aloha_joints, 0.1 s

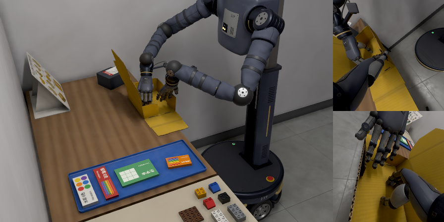R joints 52 36 -73 90 68 -46 -14, 534 -73 817, 0 1 -100, 48 88 1, 42, tips 17 18 124, 20 75 126, 4 74 125, -12 74 121, -27 77 109. L joints 38 24 -45 99 58 -93 -40, 466 89 863, 0 28 -96, 1 96 28, 29, tips 55 -104 75, 26 -141 100, 4 -154 102, -17 -141 102, -40 -123 85. Torso joints 727. Base. Camera 1060 1442 1733, -32 -79 -52, -91 40 -5
[0.665, 0.415, -0.782, 1.720, 1.019, -1.626, -0.706, 0.30, 0.055, -0.104, 0.075, 0.026, -0.141, 0.100, 0.004, -0.154, 0.102, -0.017, -0.141, 0.102, -0.040, -0.123, 0.085, 0.900, 0.622, -1.276, 1.568, 1.185, -0.811, -0.239, 0.44, 0.017, 0.018, 0.124, 0.020, 0.075, 0.126, 0.004, 0.074, 0.125, -0.012, 0.074, 0.121, -0.027, 0.077, 0.109, 0.727, 0.000, 0.000, 0.000]

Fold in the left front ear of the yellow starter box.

[0.685, 0.420, -0.767, 1.719, 1.036, -1.646, -0.697, 0.31, 0.055, -0.104, 0.074, 0.028, -0.145, 0.093, 0.004, -0.153, 0.102, -0.017, -0.145, 0.098, -0.040, -0.123, 0.085, 0.895, 0.617, -1.283, 1.554, 1.181, -0.813, -0.243, 0.43, 0.016, 0.019, 0.124, 0.021, 0.074, 0.126, 0.004, 0.074, 0.125, -0.012, 0.075, 0.121, -0.027, 0.077, 0.109, 0.727, 0.000, 0.000, 0.000]
